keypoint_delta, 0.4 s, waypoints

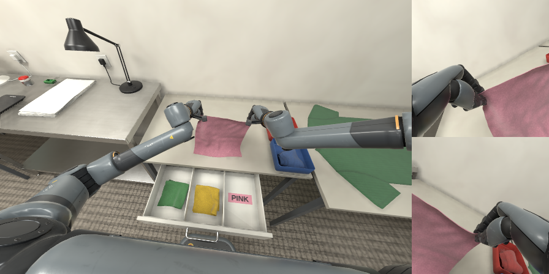R 212 467 492, -14 93 33, 13 -31 94, 0, tips 15 40 124, 24 49 124, 6 48 125, -14 43 57. L -27 461 517, 24 93 28, -10 31 -94, 0, tips 16 -39 124, 24 -50 125, 6 -48 125, -14 -43 56. Base. Head 6 50. Camera 1484, 0 77 64, 100 0 0

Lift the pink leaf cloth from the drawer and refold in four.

R502513518502500504502499504t505522491i499490496m500491495r500500500 L502513518500499504500499504t503478491i499513495m500510495r500500501 B500500500
